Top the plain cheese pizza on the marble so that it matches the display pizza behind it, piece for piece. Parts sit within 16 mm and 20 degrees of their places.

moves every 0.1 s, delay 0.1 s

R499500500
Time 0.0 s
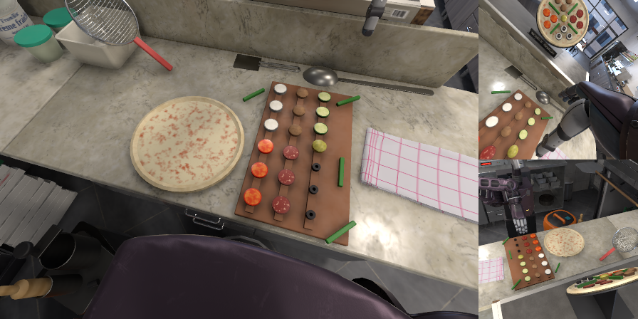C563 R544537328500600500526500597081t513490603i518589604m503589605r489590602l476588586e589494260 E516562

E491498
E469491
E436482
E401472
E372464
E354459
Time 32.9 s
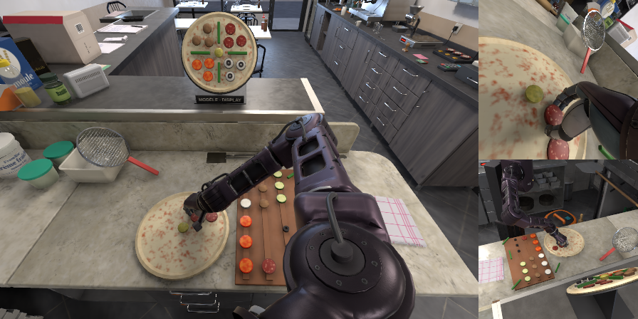C545 R466652339500600500418500558036t512515604i520563605m505563605r491535547l482536543e540569339 E452544

Ri500506500m500507500l500498504
R500500499r500499505l500499503
Rr500499504l501498504
Rl500500502
Rr500500502
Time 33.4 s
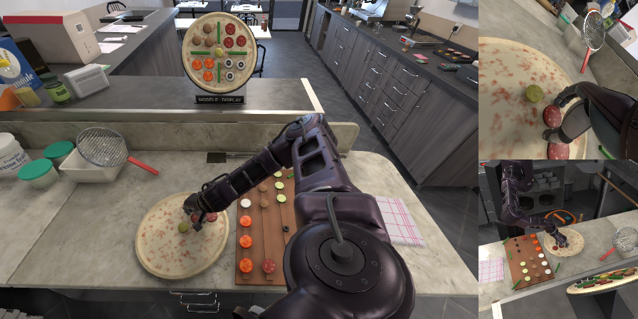C545 R466652339500600500418500558050t512508604i520570605m505571605r492534551l482534546e540569338 E452544

R500492499500499500500l500500501
R501480498500498500500r500500502l500500501
R508472493500494500500
R521470484500487500500r500500502l500500501e530479494
R533477476500482500500
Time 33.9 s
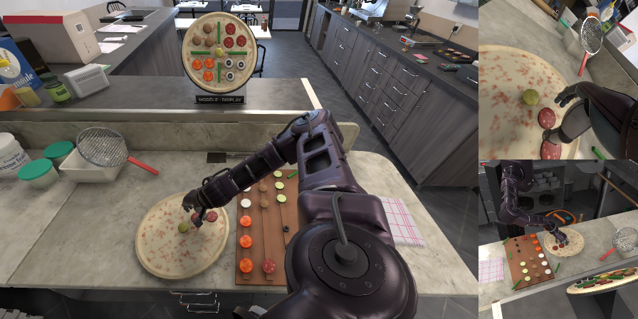C545 R467645338500600500416500555051t512508604i520571605m505571605r492534554l481534548e543566338 E452544

R540487471500480500500
R543496469500480500500r500500501l501500501
R543499468500480499500
R543500469500480499500
R543501469499480500500l500499500
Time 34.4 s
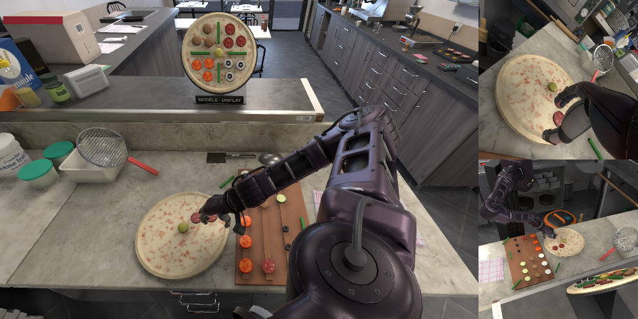C545 R486639325500600501403500524051t512508604i520571605m505571605r492534555l482534550e565560330 E452544

R543501468499480500500
R543501468500480499500l500499500
R542502469500480499500
R541504470500481499500
R536508474500482500500
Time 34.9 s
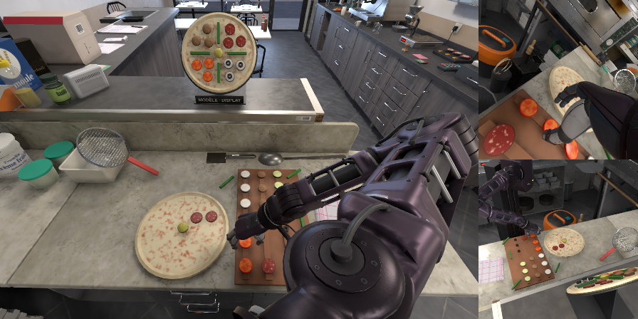C545 R509639310500600501401500489051t512508604i520571605m505571605r492534556l482533550e583553315 E452544

R529516479500484499500
R518522487499488499500
R507522493
R501518497
R498512498500499500500
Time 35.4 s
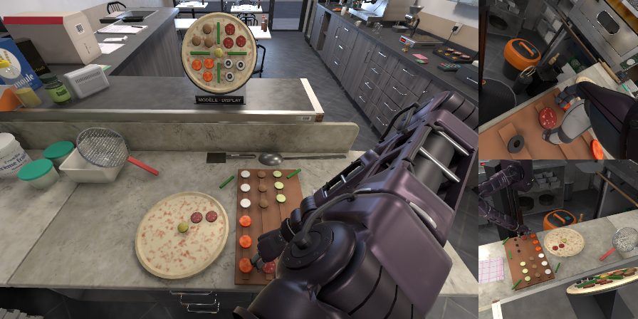C545 R522646301500600500406500467051t512508604i520571605m505571605r492534556l482533550e579548318 E452544

R499508498
hold
hold
hold
hold
Rt500505500i500495500m500495500
